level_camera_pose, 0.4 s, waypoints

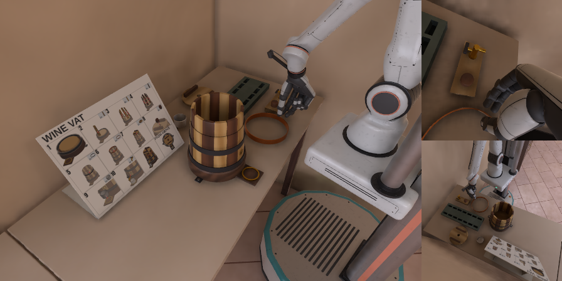R 306 721 951, -31 93 -22, 75 38 54, 17, tips 21 47 176, 33 86 178, 9 86 178, -14 57 93, -30 55 84. Camera 1533, 0 68 73, 100 0 0
R577680488469593478575538554017t500500500i500500500m500500500r500500500l500500500

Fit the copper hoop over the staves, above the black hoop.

R577687488470593478575537554018t500499500l499500500
